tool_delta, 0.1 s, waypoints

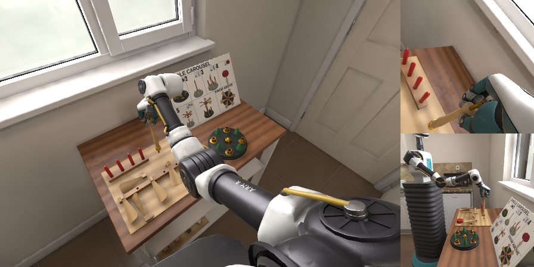R -201 565 554, 0 100 0, -93 0 37, 8, tips 15 36 124, 24 60 125, 6 57 125, -10 40 61, -21 40 55. Base. Head -28 49. Camera 1560, 0 75 66, 100 0 0

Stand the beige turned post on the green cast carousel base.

R500499501499500500492t501514495i498492497m500492496r500500498l500499499 B500501500 E503501
